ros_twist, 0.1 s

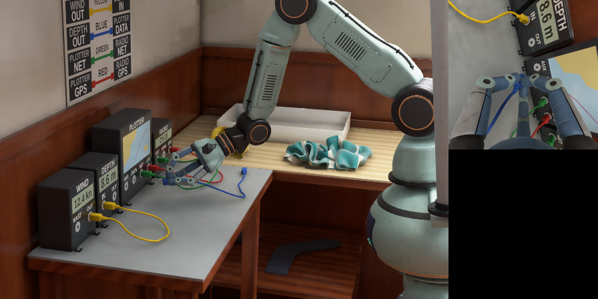R 577 28 899, 76 44 -48, 64 -63 43, 5, tips 0 -14 145, 3 2 141, -12 8 145. Base. Camera 15 1644 1487, 24 -93 -29, -97 -26 2

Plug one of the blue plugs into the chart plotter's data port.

twist: {linear: {x: 0.097, y: -0.067, z: -0.021}, angular: {x: 0.01, y: -0.09, z: -0.70}}
gripper: {position: 0.004}
thumb: {thumb_x: 0.000, thumb_y: 0.000, thumb_z: 0.000}
index: {index_x: 0.000, index_y: 0.000, index_z: 0.000}
middle: {middle_x: 0.000, middle_y: 0.000, middle_z: 0.000}
cmd_vel: {linear: {x: 0.000, y: 0.000}, angular: {z: 0.00}}
